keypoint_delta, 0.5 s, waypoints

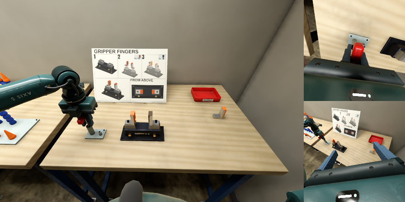R 304 87 191, -46 45 76, 82 -10 56, 110. L -266 393 340, 0 100 -1, 100 0 -1, 19. Base. Head -8 39. Camera 469, 0 63 78, 100 0 0

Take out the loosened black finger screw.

L500487500514500500486500500 E499499
